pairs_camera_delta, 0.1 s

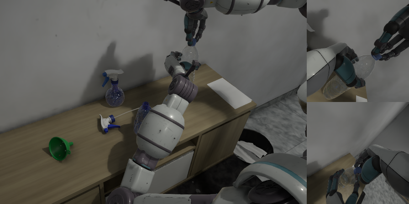R 155 -257 1121, -7 73 68, 58 -52 63, 21, tips 15 38 152, 34 76 154, 10 83 154. L 146 -180 1189, 58 -30 76, 79 46 -42, 75, tips 21 -7 153, 29 -103 154, 6 -102 155. Camera 889, 7 -73 -68

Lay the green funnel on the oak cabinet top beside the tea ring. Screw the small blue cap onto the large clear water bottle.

R: position x=+0 y=+0 z=+0 rotation rx=-0.3 ry=+3.5 rz=+3.3 grip=-15 thumb thumb_x=+17 thumb_y=+29 thumb_z=-11 index index_x=-2 index_y=-13 index_z=-5 middle middle_x=-1 middle_y=-16 middle_z=-6 | L: position x=-2 y=+0 z=+2 rotation rx=+0.0 ry=-0.7 rz=-0.5 grip=-15 thumb thumb_x=+2 thumb_y=-35 thumb_z=-4 index index_x=-1 index_y=+20 index_z=-2 middle middle_x=+0 middle_y=+11 middle_z=-2
